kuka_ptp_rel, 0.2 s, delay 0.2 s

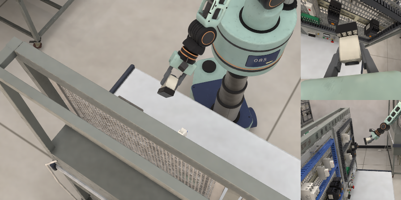R joints 75 17 20 128 22 -12 117, 342 -480 564, 40 -61 -68, -43 -78 45, 37. Torso joints 455. Camera 1014 -647 1782, -46 7 -88, 21 98 -3

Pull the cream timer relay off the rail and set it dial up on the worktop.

PTP_REL {A1 -0.85, A2 3.76, A3 -3.98, A4 1.28, A5 -3.63, A6 -4.19, A7 -6.65}
GRIP(0.0)
